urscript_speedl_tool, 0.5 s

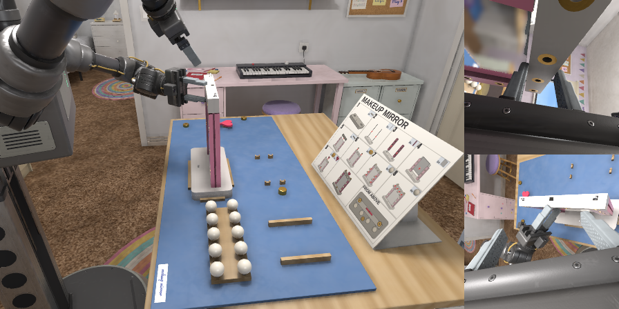R -113 139 835, 32 72 62, 39 50 -78, 110. L -87 286 913, 88 0 -47, 0 -100 0, 39. Base. Camera 1386, 0 48 88, 100 0 0

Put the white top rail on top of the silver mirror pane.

speedl(in_tool([0.000, 0.000, 0.000, 0.00, 0.00, 0.00]), a=5) # right
rq_move(0) # right
speedl(in_tool([0.000, -0.003, 0.000, 0.00, 0.00, 0.00]), a=5) # left
rq_move(187) # left
set_base([0.000, 0.000, 0.000])
